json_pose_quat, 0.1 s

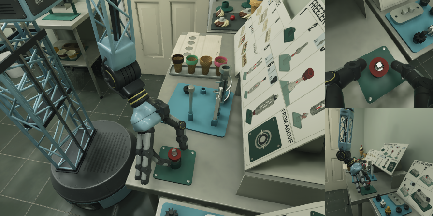R 606 -347 72, 53 -42 -73, -62 -79 0, 50, tips 0 -37 176, 30 123 159, 0 35 178, -30 119 162. Camera 655 -671 588, -15 69 -71, 99 13 -8
{"arm": {"position": [0.606, -0.347, 0.072], "rotation": [0.121, 0.879, -0.304, 0.346], "gripper": 0.050, "thumb": [0.000, -0.037, 0.176], "index": [0.030, 0.123, 0.159], "middle": [0.000, 0.035, 0.178], "ring": [-0.030, 0.119, 0.162]}}

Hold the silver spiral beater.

{"arm": {"thumb": [0.000, -0.038, 0.176], "index": [0.030, 0.125, 0.157], "middle": [0.000, 0.036, 0.178], "ring": [-0.030, 0.123, 0.159]}}
